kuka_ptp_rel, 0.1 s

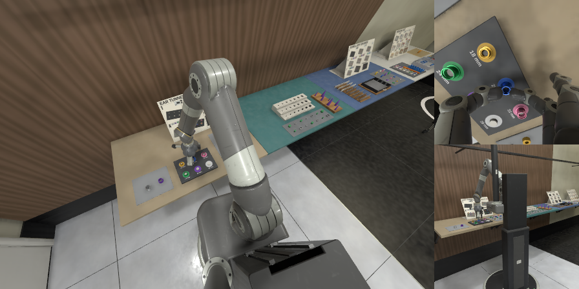R joints -9 43 13 115 -31 28 52, 513 158 36, 2 -1 -100, 94 -33 2, 12, tips 0 -19 158, 30 95 176, 0 16 160, -30 95 176. Torso joints 862. Base. Camera 9 137 870, 55 -16 -82, -28 -96 0

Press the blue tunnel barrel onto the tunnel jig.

PTP_REL {A1 -0.19, A2 0.40, A3 -0.21, A4 -0.12, A5 -0.01, A6 -0.36, A7 0.22}
GRIP(0.0)
